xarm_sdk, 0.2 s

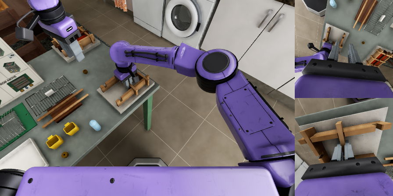R 527 98 60, 0 0 -100, -73 69 0, 11. L 470 240 309, 0 0 -100, 52 85 0, 30. Base. Head 0 60. Camera 117 1 634, 50 0 -87, 0 -100 0
right.set_servo_cartesian([527.0, 98.0, 60.2, 180.0, 0.1, -133.4])
right.set_gripper_position(100)
left.set_servo_cartesian([470.2, 240.2, 309.3, -179.8, -0.2, 148.4])
left.set_gripper_position(272)
base.move(0.0, 0.0, 0.0)
head.move(0.0, 60.2)

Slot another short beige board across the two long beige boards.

right.set_servo_cartesian([527.0, 98.2, 55.2, 180.0, 0.0, -133.4])
right.set_gripper_position(2)
left.set_servo_cartesian([470.0, 239.8, 309.5, -179.8, -0.2, 148.4])
